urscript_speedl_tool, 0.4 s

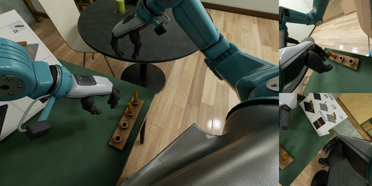R -41 298 362, 0 100 0, -98 0 22, 30, tips 15 25 124, 21 69 126, 4 70 125. L -98 332 179, 0 100 -1, -82 0 -57, 25, tips 15 -27 124, 21 -67 125, 4 -67 125. Base. Head -37 56. Camera 465, 0 82 57, 100 0 0

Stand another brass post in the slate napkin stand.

speedl(in_tool([0.000, 0.000, 0.000, 0.00, 0.00, 0.00]), a=5) # right
rq_move(176) # right
set_thumb([0.000, 0.000, 0.000]) # right
set_index([0.000, 0.000, 0.000]) # right
set_middle([0.000, 0.000, 0.000]) # right
speedl(in_tool([0.007, -0.155, 0.023, -0.01, -0.02, 0.02]), a=5) # left
rq_move(188) # left
set_thumb([0.000, 0.000, 0.000]) # left
set_index([0.000, 0.000, 0.000]) # left
set_middle([0.000, 0.000, 0.000]) # left
set_base([0.000, 0.000, 0.000])
set_head([0.00, 0.00])
